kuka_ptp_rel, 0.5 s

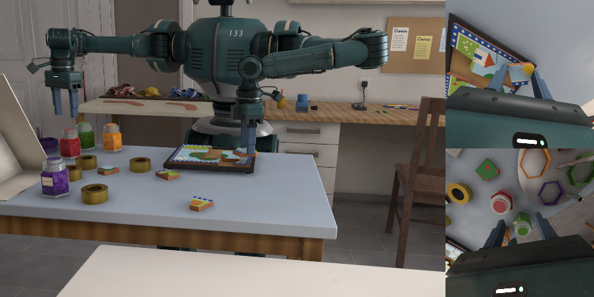R joints 95 83 -92 116 -88 93 47, 369 -389 124, 0 0 -100, -24 -97 0, 61. L joints 94 49 -103 126 -93 81 16, 352 165 65, 0 0 -100, 88 48 0, 50. Torso joints 356. Base. Camera 1349 394 343, -92 -28 -27, -29 96 2

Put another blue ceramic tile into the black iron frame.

R: PTP_REL {A1 0.20, A2 -0.03, A3 0.15, A4 0.02, A5 0.16, A6 0.30, A7 0.06}
L: PTP_REL {A1 -2.18, A2 -8.78, A3 1.37, A4 -3.58, A5 -0.58, A6 -0.35, A7 48.84}
L: GRIP(44.6)
SET_torso({t1 -1.7})
